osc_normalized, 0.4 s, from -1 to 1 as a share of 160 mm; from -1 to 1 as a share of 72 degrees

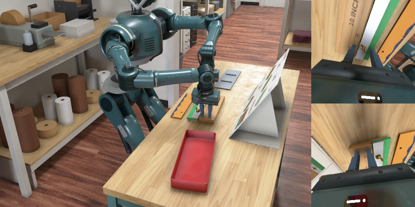R 516 -243 38, -3 21 -98, -99 -16 0, 22. L 443 -71 46, 0 0 -100, -96 -27 0, 42. Base. Camera 991 -1452 760, -46 76 -46, 86 50 -3

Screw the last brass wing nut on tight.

[0.000, 0.000, 0.000, 0.000, 0.000, 0.000, 0.61, 0.003, 0.000, 0.001, 0.000, -0.001, 0.478, 0.23, 0.000, 0.000, 0.000]
